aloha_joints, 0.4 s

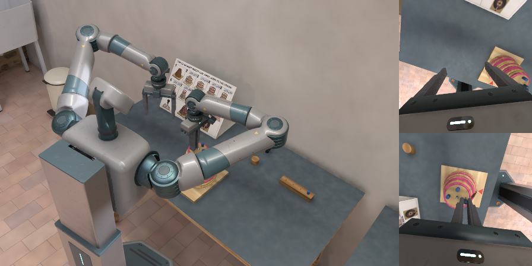R joints 103 36 -89 134 -77 89 16, 418 -128 219, 0 0 -100, -99 14 0, 11. L joints 119 32 -107 120 -69 78 104, 484 114 248, 0 0 -100, 36 -93 0, 120. Torso joints 679. Base. Camera -625 -791 1410, 64 39 -67, 55 -83 4
[2.073, 0.556, -1.860, 2.103, -1.206, 1.356, 1.816, 0.93, 1.797, 0.631, -1.548, 2.334, -1.337, 1.558, 0.278, 0.09, 0.679, 0.000, 0.000, 0.000]

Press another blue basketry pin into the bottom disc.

[2.073, 0.556, -1.860, 2.103, -1.206, 1.356, 1.816, 0.93, 1.777, 0.632, -1.560, 2.341, -1.365, 1.550, 0.282, 0.00, 0.679, 0.000, 0.000, 0.000]
